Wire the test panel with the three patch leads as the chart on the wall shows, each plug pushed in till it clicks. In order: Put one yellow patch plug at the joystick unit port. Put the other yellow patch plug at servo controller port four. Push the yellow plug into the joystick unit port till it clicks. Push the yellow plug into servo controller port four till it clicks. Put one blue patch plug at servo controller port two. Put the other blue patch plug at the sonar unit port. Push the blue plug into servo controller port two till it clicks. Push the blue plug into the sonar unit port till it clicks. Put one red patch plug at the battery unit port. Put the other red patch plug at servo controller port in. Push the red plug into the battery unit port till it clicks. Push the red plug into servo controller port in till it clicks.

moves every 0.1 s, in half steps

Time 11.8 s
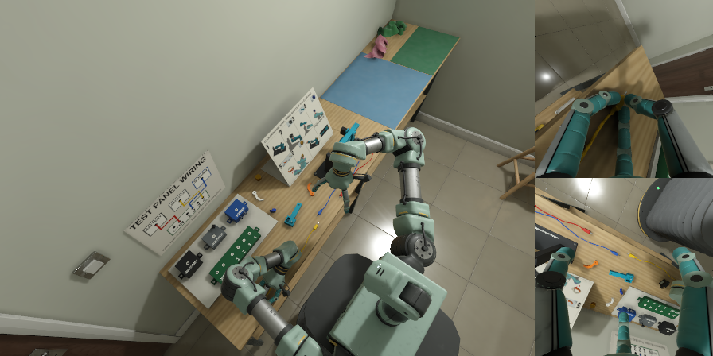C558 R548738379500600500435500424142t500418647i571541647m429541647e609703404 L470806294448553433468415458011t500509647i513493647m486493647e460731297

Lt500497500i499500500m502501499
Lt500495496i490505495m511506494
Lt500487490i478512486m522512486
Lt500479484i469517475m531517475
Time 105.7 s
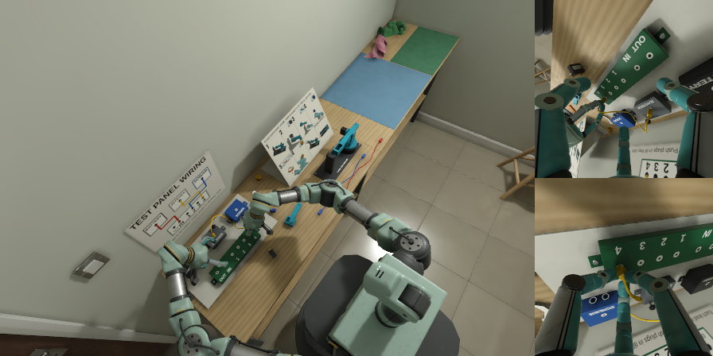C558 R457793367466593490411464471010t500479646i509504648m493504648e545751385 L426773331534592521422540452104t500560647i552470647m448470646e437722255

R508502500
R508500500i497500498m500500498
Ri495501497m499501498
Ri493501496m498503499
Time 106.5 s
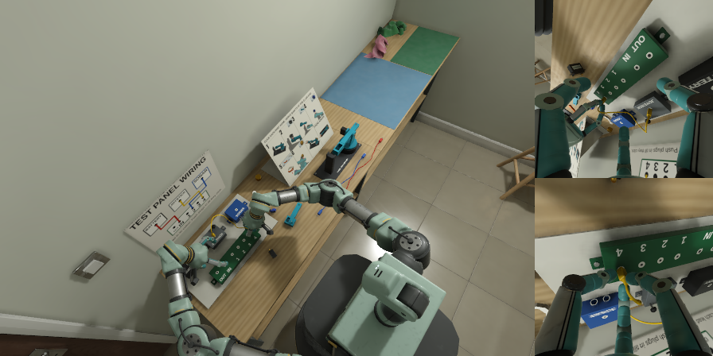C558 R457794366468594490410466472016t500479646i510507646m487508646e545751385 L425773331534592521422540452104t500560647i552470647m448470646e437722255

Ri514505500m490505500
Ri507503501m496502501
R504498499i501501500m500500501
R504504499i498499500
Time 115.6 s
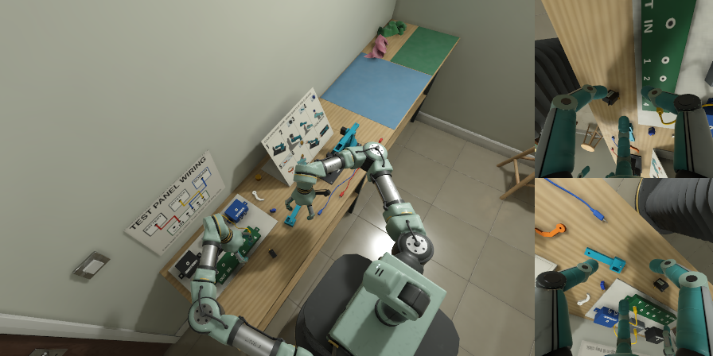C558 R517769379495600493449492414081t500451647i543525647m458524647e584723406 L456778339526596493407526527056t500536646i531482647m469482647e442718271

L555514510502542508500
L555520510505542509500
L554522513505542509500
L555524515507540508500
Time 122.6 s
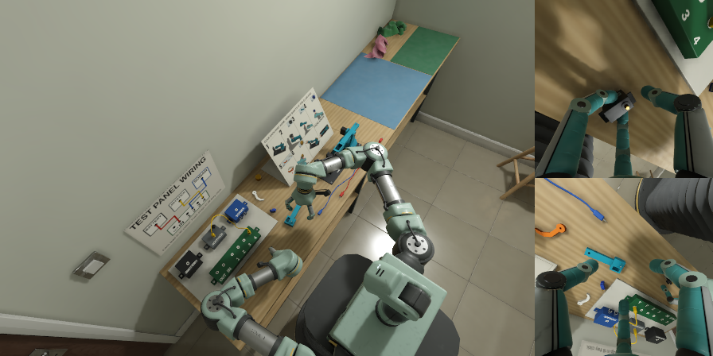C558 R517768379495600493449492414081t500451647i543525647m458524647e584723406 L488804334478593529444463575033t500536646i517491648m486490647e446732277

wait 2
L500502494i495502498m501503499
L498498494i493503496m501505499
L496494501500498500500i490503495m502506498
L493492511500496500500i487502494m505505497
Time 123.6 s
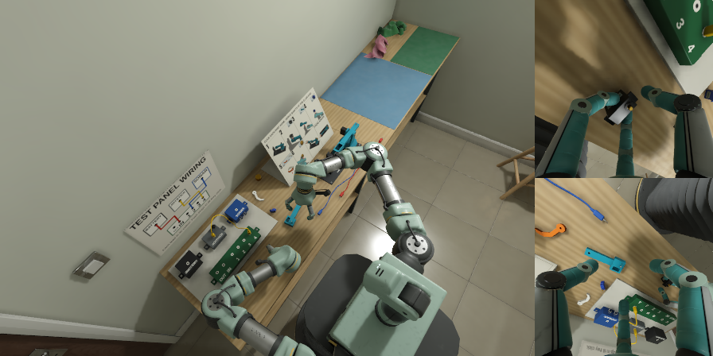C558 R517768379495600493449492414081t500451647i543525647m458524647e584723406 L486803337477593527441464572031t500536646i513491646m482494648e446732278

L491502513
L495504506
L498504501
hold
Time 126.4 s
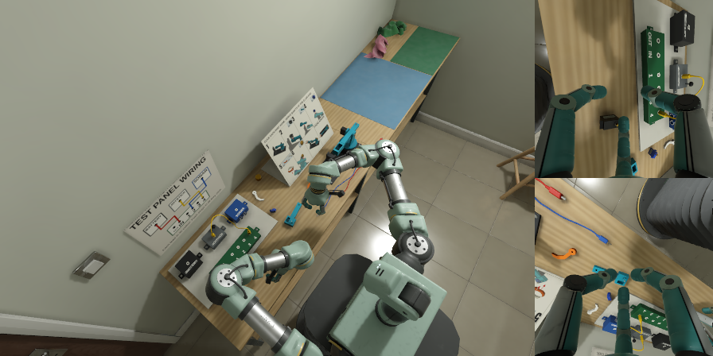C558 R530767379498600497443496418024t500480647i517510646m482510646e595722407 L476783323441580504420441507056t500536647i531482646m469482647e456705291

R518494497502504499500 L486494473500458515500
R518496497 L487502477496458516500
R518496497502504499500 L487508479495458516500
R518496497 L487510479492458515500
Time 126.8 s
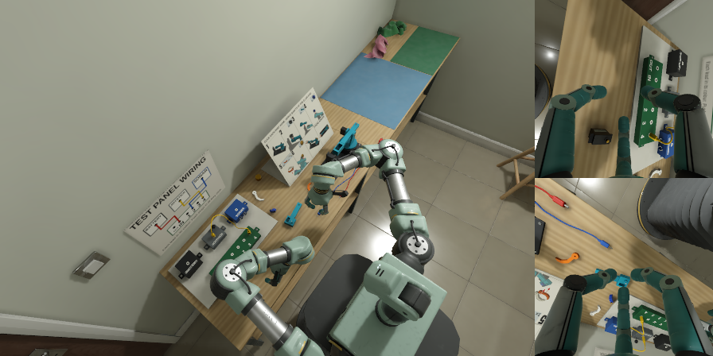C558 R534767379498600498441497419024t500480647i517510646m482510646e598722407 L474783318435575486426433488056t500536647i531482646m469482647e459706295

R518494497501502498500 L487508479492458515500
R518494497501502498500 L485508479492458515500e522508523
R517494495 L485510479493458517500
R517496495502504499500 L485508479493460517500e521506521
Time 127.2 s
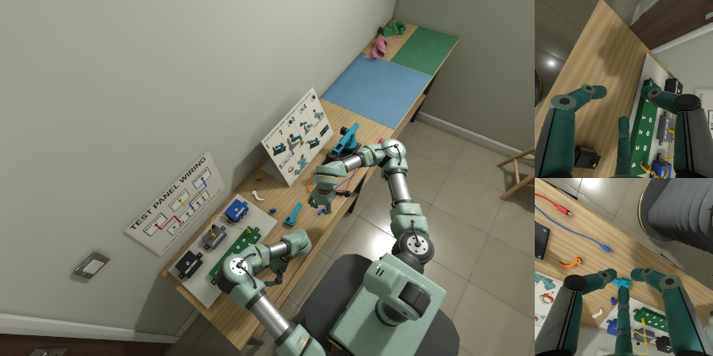C558 R537766379499600498440498420024t500480647i517510646m482510646e600721407 L471785314434567465439426473056t500536647i531482646m469482647e463708299

R515494495 L485508479492460515500
R516496497502504499500 L485508477494460514500
R518494497 L483510478494458514500
R518496497502502499500 L483510480494460514500
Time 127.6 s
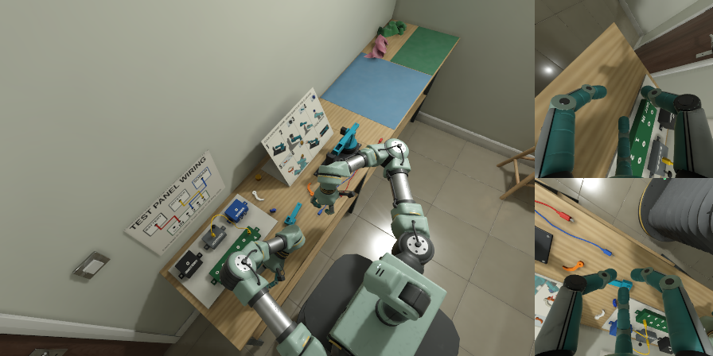C558 R540766378499600499439499421024t500480647i517510646m482510646e603721407 L468787310440559446454419463056t500536647i531482646m469482647e464711301

R515496495502502499500 L487506483493466512500
R511496497 L492504486495474510500
L495502491498484507500
hold
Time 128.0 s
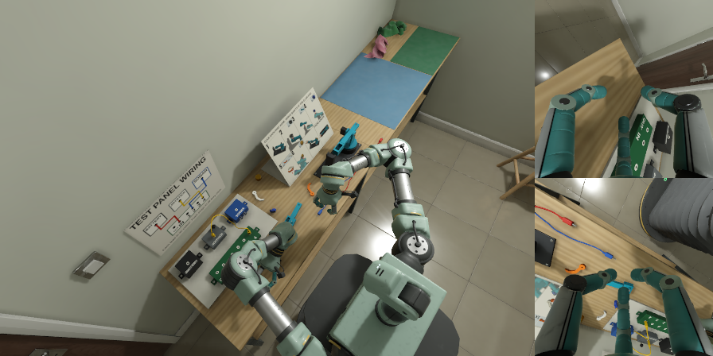C558 R542766378499600500438500422024t500480647i517510646m482510646e605721407 L467788308447553434467415459056t500536647i531482646m469482647e465714301

hold
hold
hold
hold
R499498496
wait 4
B500496500
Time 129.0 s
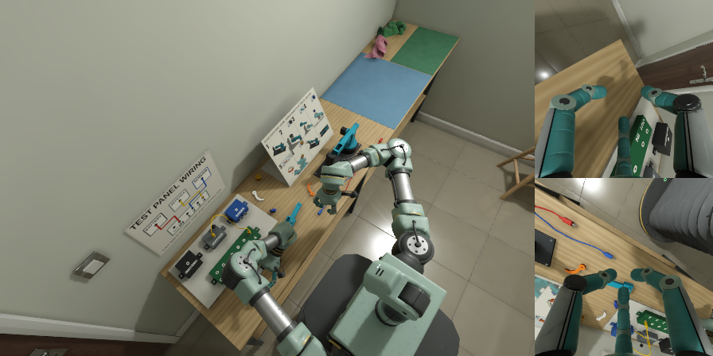C558 R542766378500600500438500422024t500480647i517510646m482510646e604721407 L467788308447553434468415458056t500536647i531482646m469482647e465714302

B500490500
B500482500
B500475500
R507498502500500500500 L505496503 B500467500
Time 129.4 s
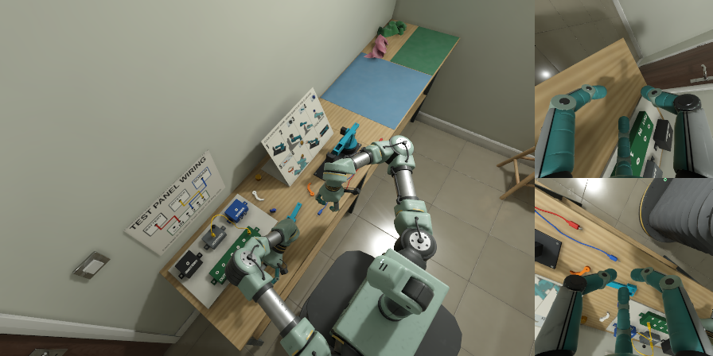C558 R545765383500600500438500422024t500480647i517510646m482510646e609721412 L470788312447553434467415458056t500536647i531482646m469482647e469714307

R504498501 B499460500
B499454500
B500449500
B500445499
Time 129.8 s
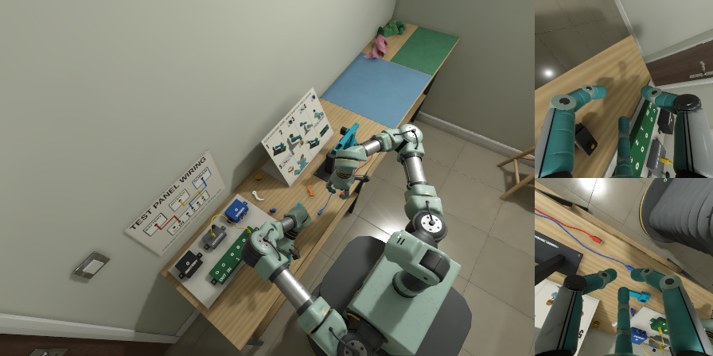C558 R558765397500600500438500422024t500480647i517510646m482510646e621721425 L483788326447553434468415458056t500536647i531482646m469482647e481714320

B499441499
B499438500
B500435500
B500433500
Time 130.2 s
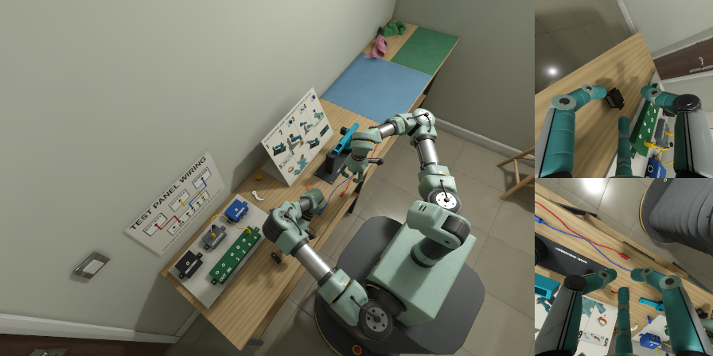C558 R575766416500600500438500422024t500480647i517510646m482510646e638721444 L500788345447553434468415458056t500536647i531482646m469482647e498714339

B499433500
B499434500
B499436499
B500438499
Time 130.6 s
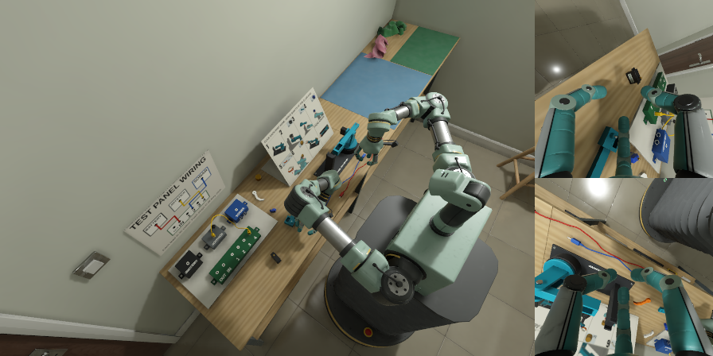C558 R594766437500600500438500422024t500480647i517510646m482510646e656721465 L518788366447553434468415459056t500536647i531482646m469482647e516714360

B500441500
B500444500
B499449500
B499455500
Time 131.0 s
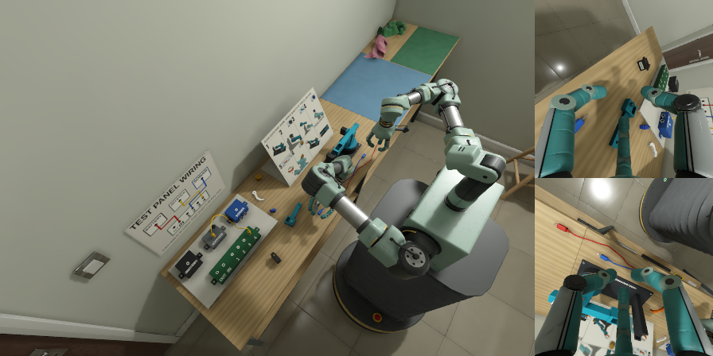C558 R609766454500600500438500422024t500480647i517510646m482510646e671721483 L534788384447553434468415459056t500536647i531482646m469482647e532714377

B499462500
B500468499
B500475499
B500482500
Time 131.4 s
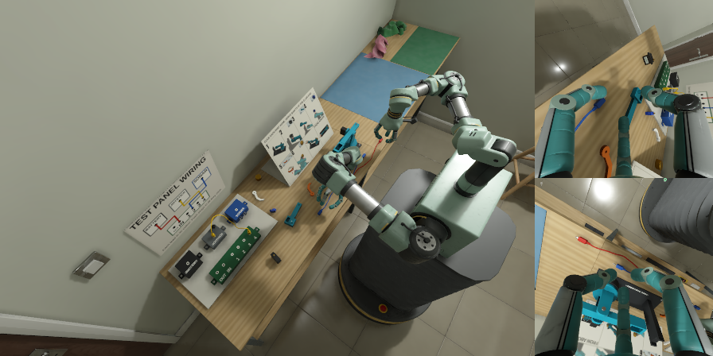C558 R619766465500600500438500422024t500480647i517510646m482510646e680721493 L543788394447553434468415459056t500536647i531482646m469482647e541714388

B500490500
hold
hold
hold
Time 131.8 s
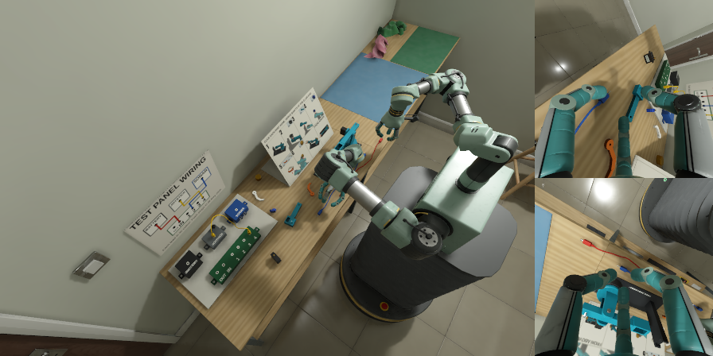C558 R620766466500600500438500422024t500480647i517510646m482510646e682721495 L545788396447553434467415459056t500536647i531482646m469482647e542714390

hold
hold
L500506500t500497500i497502500m503502500
L497518497500502500500t500488500i490506500m510506500
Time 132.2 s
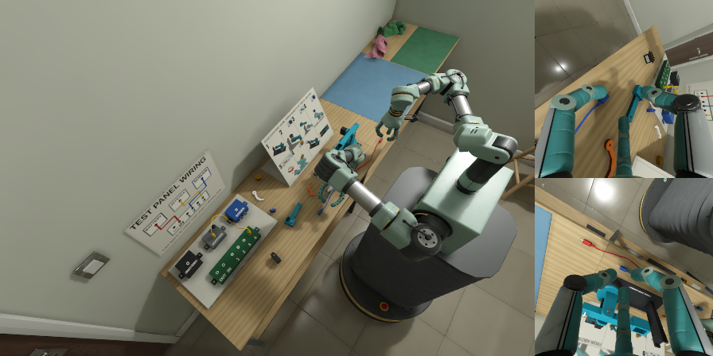C558 R620766467500600500438500422024t500480647i517510646m482510646e683721495 L545788396447553434467415459055t500535646i531482646m469482647e543714390

L493536496t500488500i490506500m510506500
L491548497500504500500t500495500i496502500m504502500
L488554495500504500500t500493497i490506496m510506496
L489554491500504500500t500497500i497502500m503502500
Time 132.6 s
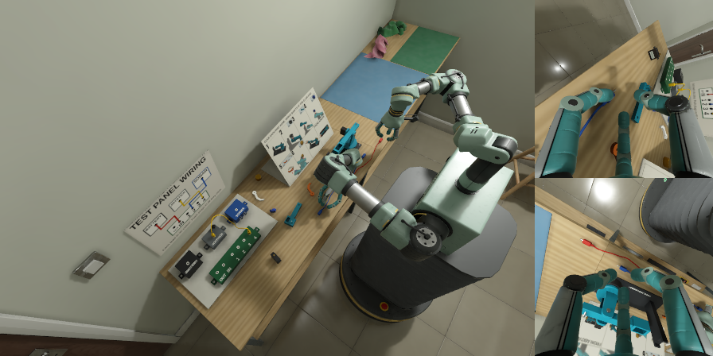C558 R620766466500600500438500422024t500480647i517510646m482510646e682721495 L543796396445552435467415460033t500524646i521488646m479488646e543720391

L485550484t500493497i491505496m510506496
L482546481t500484493i481511489m520511489
L481536479502502499500t500498500i497502499m503502499
L486526481t500494498i492504497m507504497
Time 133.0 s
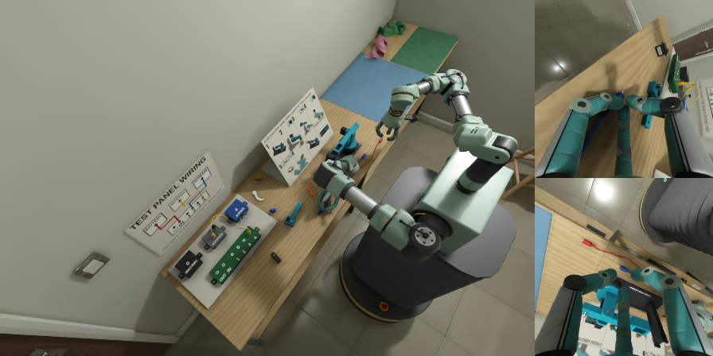C558 R620766466500600500438500422024t500480647i517510646m482510646e683721495 L540805394445552435466415460003t500512642i508496640m493496640e541727389

L492514488t500510505i512493507m488493507
L496506493500500500500i512490508m488491507
Li515487509m485487508
Li514487507m492492504
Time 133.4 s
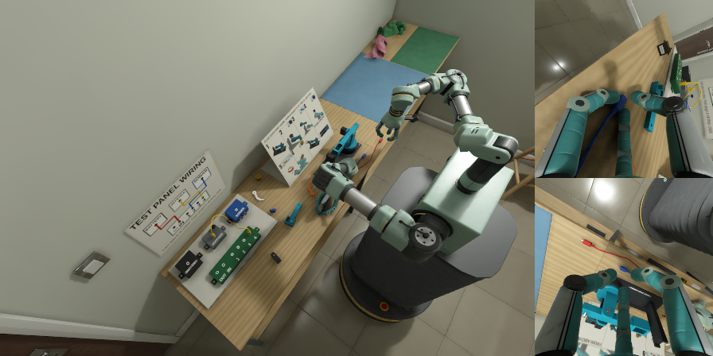C558 R620766466500600500438500422024t500480647i517510646m482510646e682721495 L539807392445552435466415460024t500521646i518492646m482491646e540728388

Li504495501m497496501
Li491503500m508503500
Li491501501m509503501
Lm507502501
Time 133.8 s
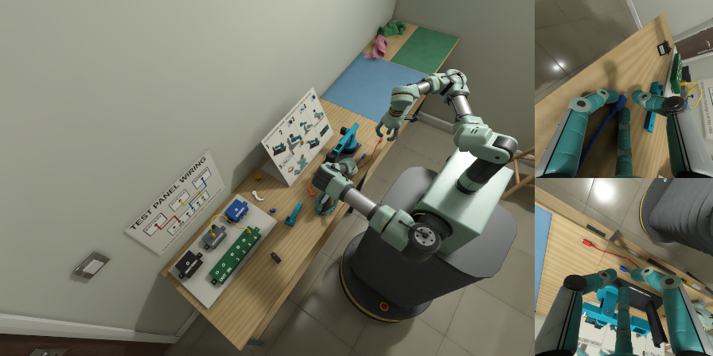C558 R620766466500600500438500422024t500480647i517510646m482510646e682721495 L539807392445553435466415460020t500522647i515493647m486493647e540729388

L501498498i495500500m505501500
Li495499500m505501500
Li494500500m506501499
Li493500500m506501499
hold
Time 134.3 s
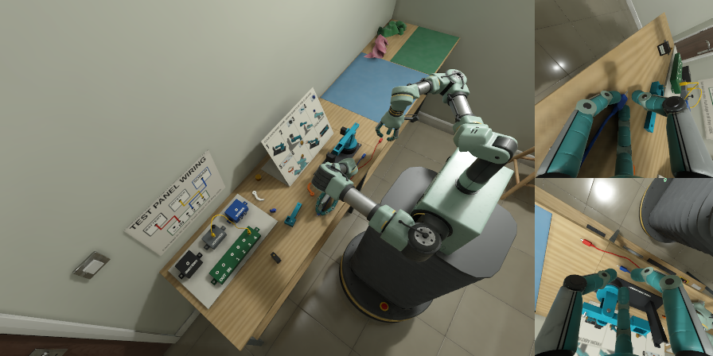C558 R620766466500600500438500422024t500480647i517510646m482510646e683721495 L539807392445553435466415460017t500522646i513494650m488494649e540728388

Lm507501498
Li494499498
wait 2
Lt500489501
hold
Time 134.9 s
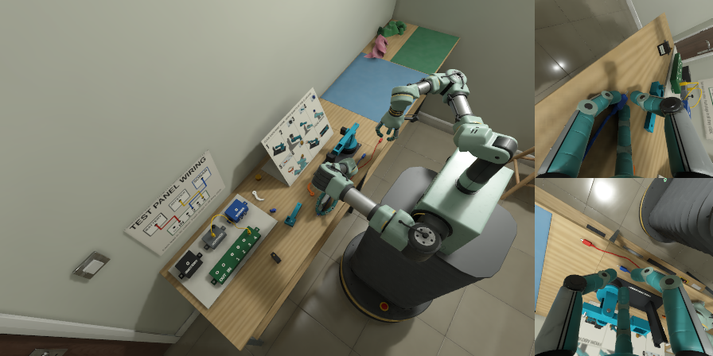C558 R620766466500600500438500422024t500480647i517510646m482510646e683721495 L539807392445553435466415460013t500516647i513494650m488494649e540728388

Lt500489500
hold
Lt500497499
hold
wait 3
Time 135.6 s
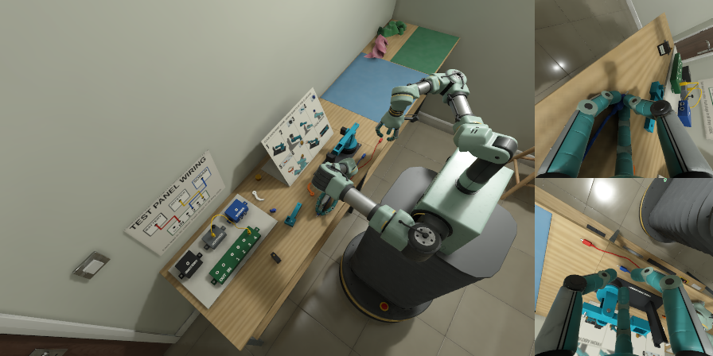C558 R620766466500600500438500422024t500480647i517510646m482510646e682721495 L539807392445553435466415460008t500508646i513494650m488494649e540728388

R494500495505500496500t500498500i502501500m499501500 L502492499
R491504497510500493500 L504484501502500499500
R482510495517500487500 L507476504510500493500
R476516497520500483500 L506474505519500486500
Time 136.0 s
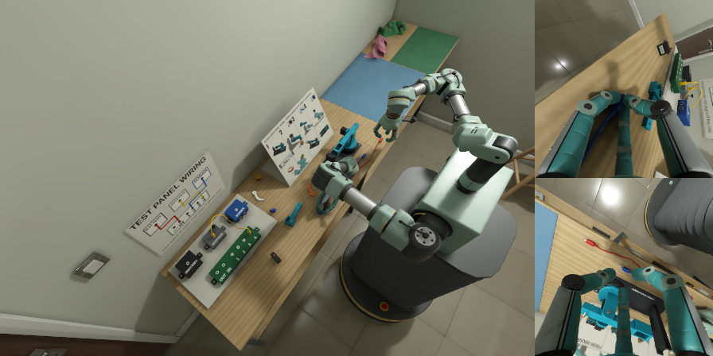C558 R618767467505600507438508422028t500478647i519511646m481511646e678720495 L540804393446556437464417457008t500508646i513493650m488494650e540727388

R471520494524500482500 L506476505525498480500
R471522494524500482500 L505480503527498477500
R472524492524500482500 L507480504527498477500
R473524494523500480500e412478485 L507480504527500477500
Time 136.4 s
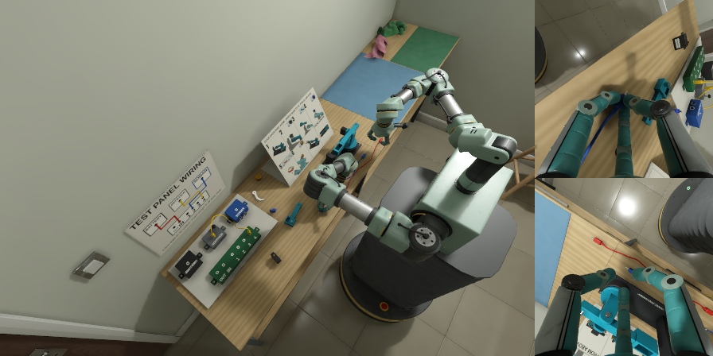C558 R613772466516596521440527425028t500478647i519511646m481511646e663717494 L541801395455572447454431444008t500508646i513493650m488494650e532723379

R472526492525498480500 L508480506527498477500
R470524492526500482500e404466473 L506484505527498477500
R469526488526500482500 L506486505528498477500
R471526488524500482500e405468464 L507488502528498477500
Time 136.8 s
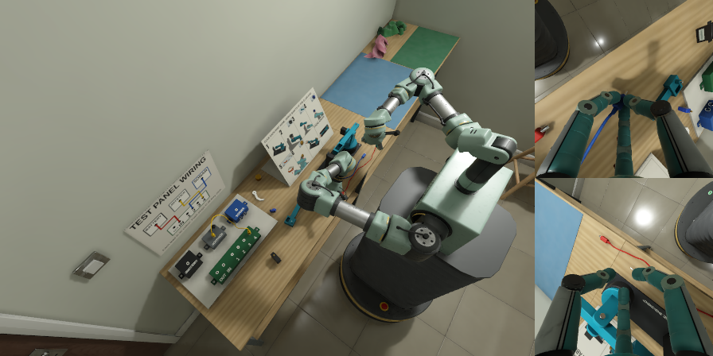C558 R608777466528589536444545430028t500478647i519511646m481511646e647712490 L543799397467586460446448433008t500508646i513493650m488494650e524722368

R473528487523500480500 L507486502528498477500
R476530489524500482500 L507486504527498477500
R476532491522500483500e416502457 L507486504527496477500
R478532490520500483500 L508488506527496477500
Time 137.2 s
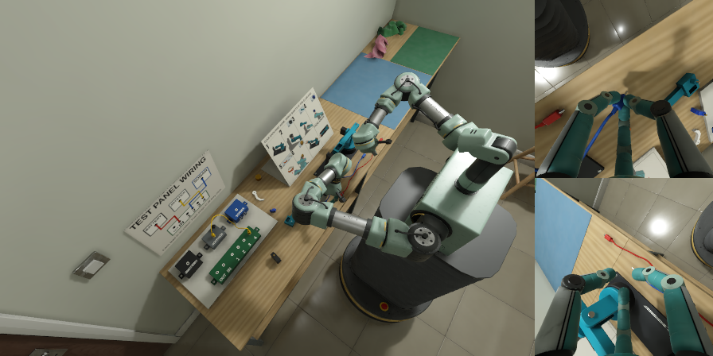C558 R604782464538579548450561438028t500478647i519511646m481511646e630710483 L544797398480595475441468425008t500508646i513493650m488494650e519725357

R479532492520500483500e422502450 L508490506529496479500
R480534489521500485500 L507492504529498479500
R483536491519500486500 L507492504529498479500
R484536490517500488500 L509494503529498479500
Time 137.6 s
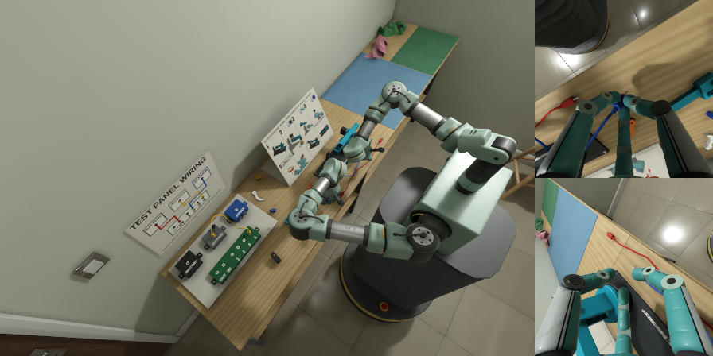C558 R600789463545569557457572446028t500478647i519511646m481511646e617711474 L545796400494600493440490421008t500508646i513493650m488494650e515730345

R485538492515500487500 L510496505529498479500
R487538491515500489500 L510496505529498479500
R487536491515500487500 L507496504529498479500
R487534491515500489500 L509496503527498479500
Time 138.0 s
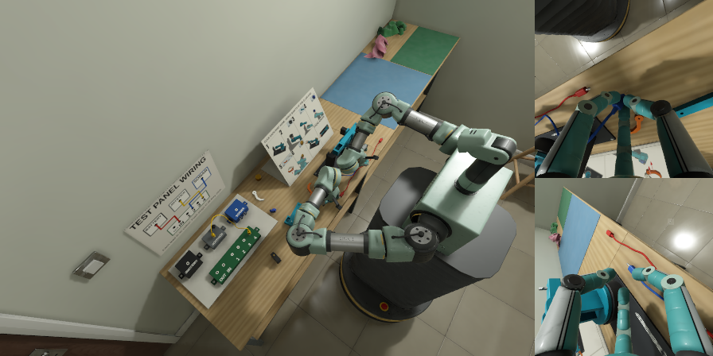C558 R597795462550559563463581454028t500478647i519511646m481511646e608717466 L547796401507599511441513420008t500508646i513493650m488494650e514736333

R488528493514500490500 L507496504524498482500
R491522497510500493500 L507496504517498487500
L505496503510498493500
hold
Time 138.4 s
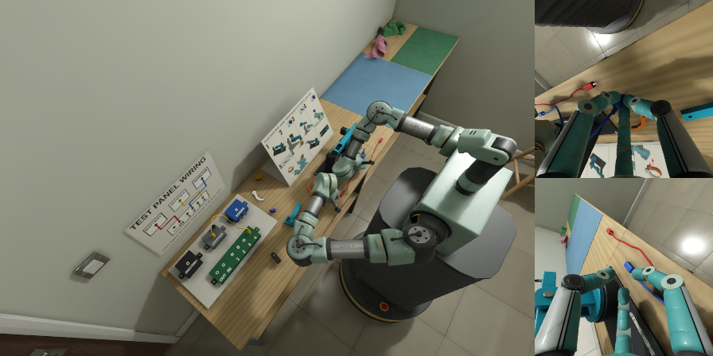C558 R595799461553553566467585459028t500478647i519511646m481511646e603722460 L548796402514597521444525421008t500508646i513493650m488494650e514741325

L504496501502500499500
hold
R502498499
hold
hold
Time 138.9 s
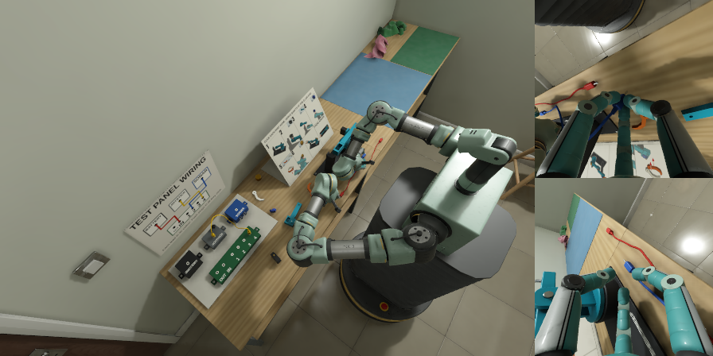C558 R595799461553553566466585459028t500478647i519511646m481511646e603722460 L548796402514597521444526421008t500508646i513493650m488494650e514741324

R504498501 L504498501
R505500503 L505498503
hold
R505500503
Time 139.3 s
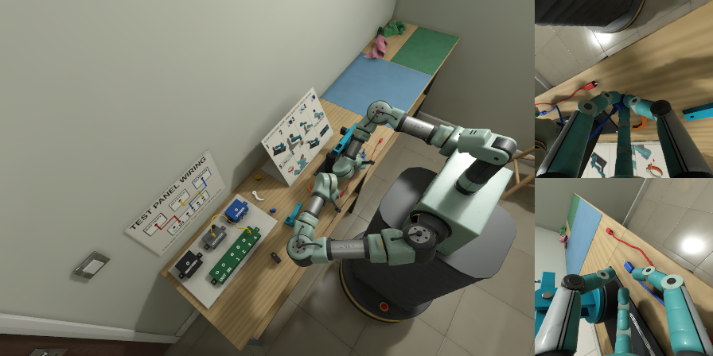C558 R596799461553553566466585459028t500478647i519511646m481511646e603722460 L548796402514597521444525421008t500508646i513493650m488494650e514742325

hold
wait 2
R507500504
R514506510
R520512517
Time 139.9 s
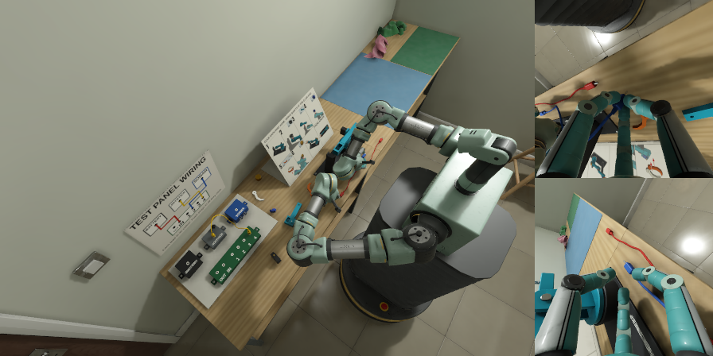C558 R597800462553553566466585459028t500478647i519511646m481511646e604722461 L548796402514597521444526421008t500508646i513493650m488494650e514742325

R525518522
R526524523
R524526524
R518524519
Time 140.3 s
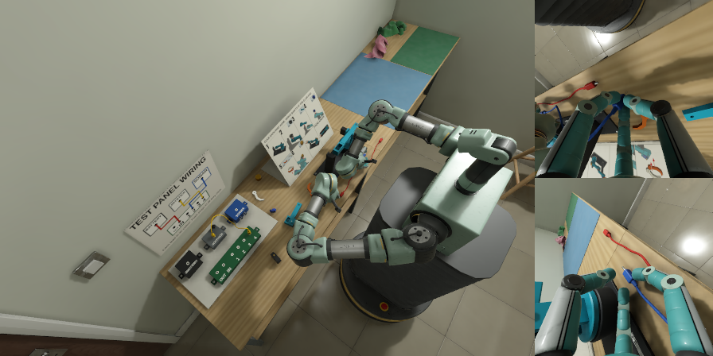C558 R600804466553553566466585458028t500478647i519511646m481511646e606725464 L548796402514597521444525421008t500508646i513493650m488494650e514742325

R515516514
R511508507
R507504504
Ri500502501
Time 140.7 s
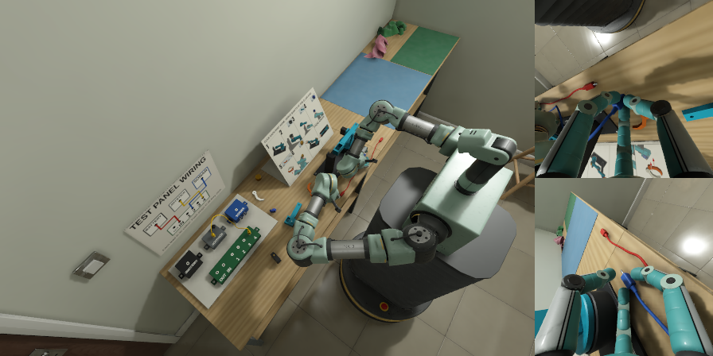C558 R602806468553553566466584459027t500478647i519509646m481510646e608727466 L548796402514597521444526421008t500508646i513493650m488494650e514742325

Ri500503501
hold
Ri500504501m500501501
Ri492497501m499501501
Rm508496501
Ri491497501m508497501
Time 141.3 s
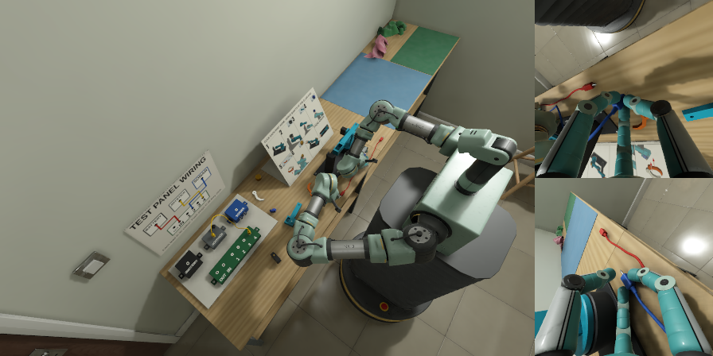C558 R602807468553554566466584458020t500478647i514506647m484508647e608727466 L548796402514597521444525421008t500508646i513493650m488494650e514742325

Ri492498499m509498501
Ri492498499m509498500
Ri488498497m510499500
Ri484498494m512498498
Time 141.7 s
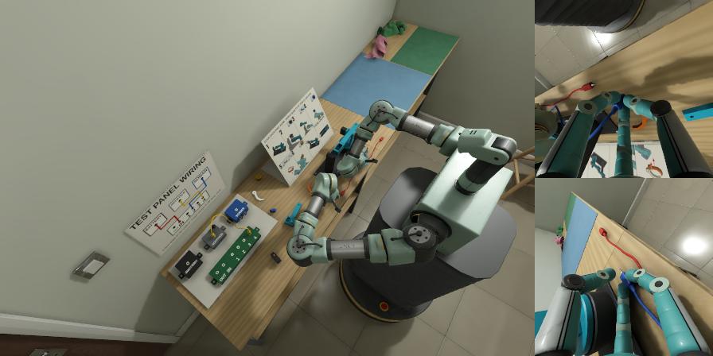C558 R602807468553553566466585459016t500478647i512504649m487506650e608727466 L548796402514597521444525421008t500508646i513493650m488494650e514742325

Ri481498491
Ri480499490
Ri480501490
Ri480502490
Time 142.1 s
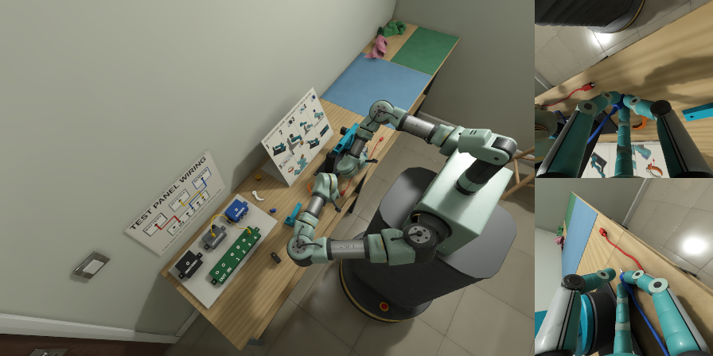C558 R602807468553553566466585459015t500478647i508504648m485506652e608727466 L548796402514597521444525421008t500508646i513493650m488494650e514742325

hold
hold
hold
hold
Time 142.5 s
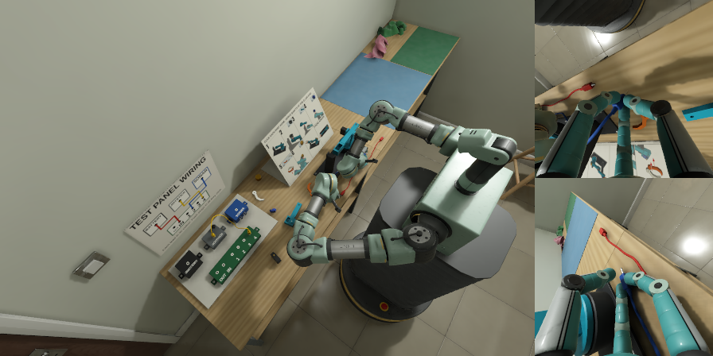C558 R602807468553553566466585459016t500478647i507505647m483505652e608727466 L548796402514597521444525421008t500508646i513493650m488494650e514742325

Rt500502500i500499499
Rt500512501i500498499
Ri499497498
Rt500510499i493497496
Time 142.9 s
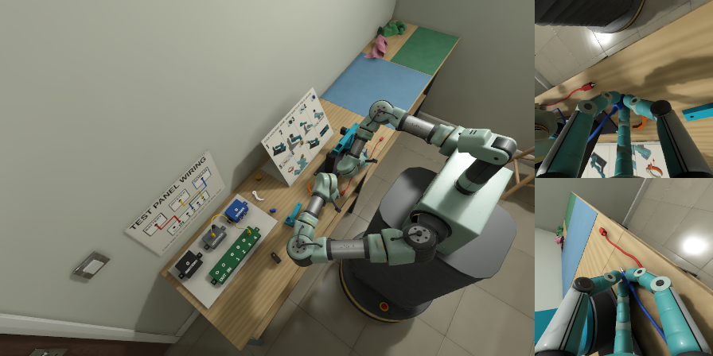C558 R602807468553553566466585459009t500488648i513503648m489505651e608727466 L548796402514597521444525421008t500508646i513493650m488494650e514742325

Ri487498494
Ri481500492
Ri480503492
hold
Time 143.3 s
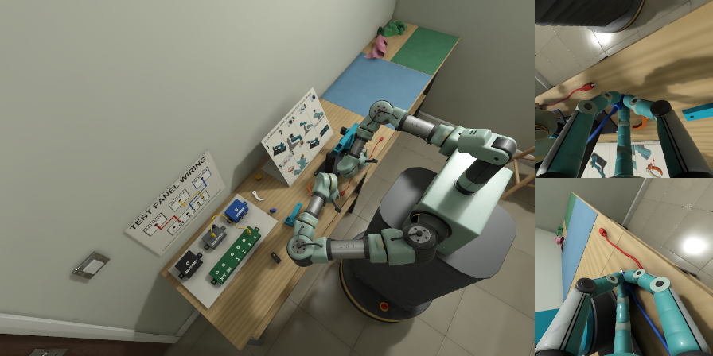C558 R602807468553553566466585459006t500491646i510503647m487506651e608727466 L548796402514597521444525421008t500508646i513493650m488494650e514742325

hold
hold
hold
hold
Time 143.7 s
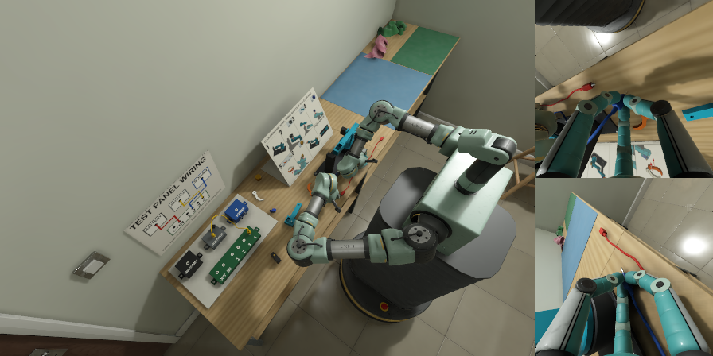C558 R602807468553553566466585459007t500491646i509505647m486506652e608727466 L548796402514597521444525421008t500508646i513493650m488494650e514742325

R499486498 L504492501502500499500
R498474494497498503500 L504486499501498498500
R496458487486500510500 L505476496503496497500
R497450482477502520500 L507468496505494496500
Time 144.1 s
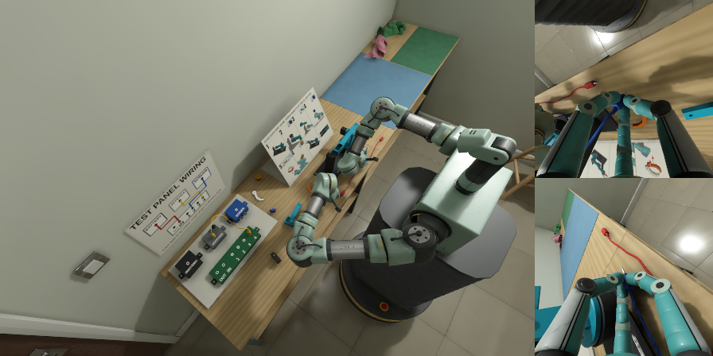C558 R601802467551558564464581455008t500491646i508507647m484506652e609724467 L548793402515596523445527421008t500508646i513493650m488494650e514741324

R495446483468502526500 L507464496507494496500
R498446486467502529500 L505464496507494496500
R498448486465502529500 L503464497507494496500
R497448484467504529500 L505464494508494498500
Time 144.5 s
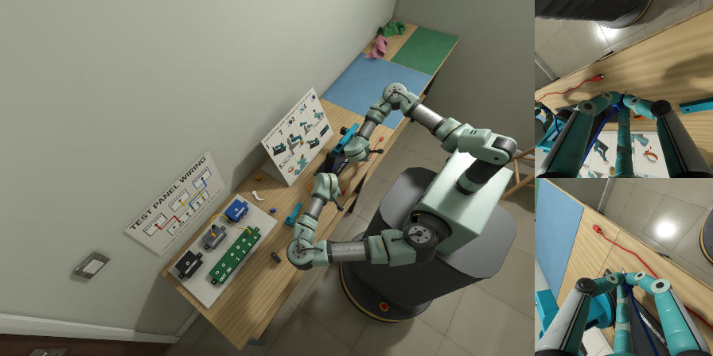C558 R600793464539578549450563440008t500491646i508507647m484506652e620717477 L549787401517595528449532420008t500508646i513493650m488494650e514740321

R494448481464504528500 L504464493507494496500
R496448478466504527500 L504464493507494496500
R496448480467504529500 L504464493507494496500
R496450480467504529500 L505466494506494498500
